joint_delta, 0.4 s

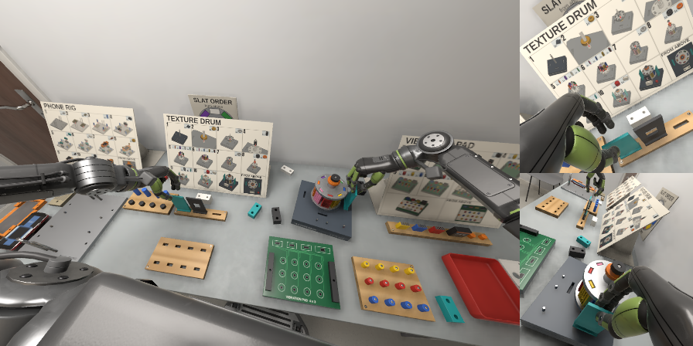R joints 72 45 -74 71 118 -76 -60, 509 -205 143, -19 11 -98, 15 98 8, 0, tips 15 38 124, 24 53 126, 7 53 125, -11 43 56, -22 42 51. L joints 26 109 -54 132 51 -29 66, 347 383 140, 1 -15 -99, -99 -11 1, 25, tips 15 -27 124, 24 -67 125, 6 -67 125, -10 -40 66, -21 -39 60. Torso joints 443. Base. Camera 98 20 610, 64 16 -75, 25 -97 0

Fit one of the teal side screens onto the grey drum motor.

R497499500498499502498500t502516494i497491496m499493496r500500500l501499501 L500500500500500500500501t500500500i500500500m500500500r500500500l500500500 B500500500
